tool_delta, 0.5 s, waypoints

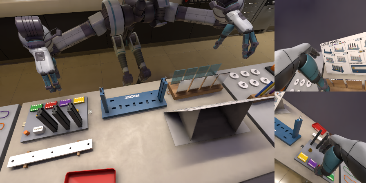R -389 513 474, -1 100 0, 30 0 -95, 66, tips 22 15 153, 30 101 155, 6 101 155. L 463 388 583, 1 97 -24, -61 20 77, 119, tips 21 14 152, 30 -130 154, 6 -130 154. Camera 669, 2 78 63, 100 -2 0

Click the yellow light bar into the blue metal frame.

R551521548500501507475t501519498i500487499m500493499 L500500500
